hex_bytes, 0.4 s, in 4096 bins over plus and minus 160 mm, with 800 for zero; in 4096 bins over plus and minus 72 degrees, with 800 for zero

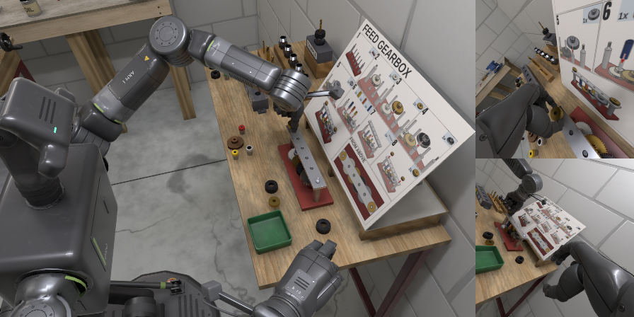R 76 616 271, 32 86 39, 55 -50 67, 51, tips 15 14 124, 23 79 126, 6 79 125, -10 40 66, -21 39 59. L 85 672 715, 0 100 0, -6 0 -100, 14, tips 15 -27 124, 15 -69 125, 7 -43 74, -10 -40 66, -21 -39 60. Base. Camera 782, -8 74 66, 99 10 0

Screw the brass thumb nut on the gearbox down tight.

8008008008008008007948008008008008008008008008008008008008008008007EF7F87FB809805BC4FFF80F7557CD81C8967CE8018017C68017FE7C38068027DC800800800
